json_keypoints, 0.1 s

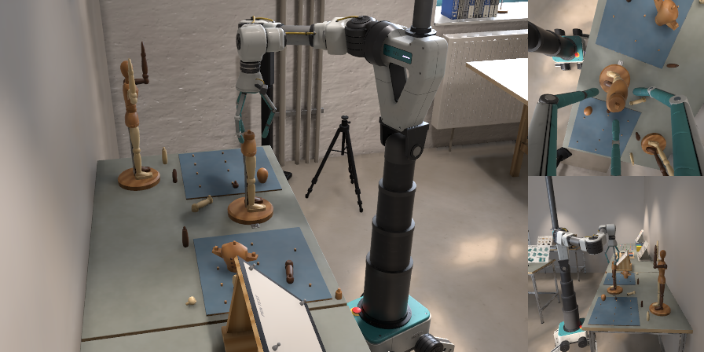R 435 -220 275, 3 0 -100, 86 -52 2, 76, tips 0 -44 199, 38 22 200, -39 22 199. Base. Camera 1297 1287 1050, -46 -76 -47, -85 52 0
{"arm": {"points": [432.0, -219.0, 395.2, 394.0, -194.8, 274.0, 476.2, -244.2, 276.4], "thumb": [0.0, -44.4, 199.2], "index": [38.4, 22.1, 199.8], "middle": [-38.5, 22.0, 199.3]}, "base": [0.0, 0.0, 0.000]}

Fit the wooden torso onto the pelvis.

{"arm": {"points": [432.1, -218.7, 403.9, 394.1, -194.4, 282.8, 476.3, -243.8, 285.1], "thumb": [0.0, -44.5, 199.2], "index": [38.3, 22.1, 199.8], "middle": [-38.6, 21.9, 199.9]}, "base": [0.0, -0.2, 0.000]}
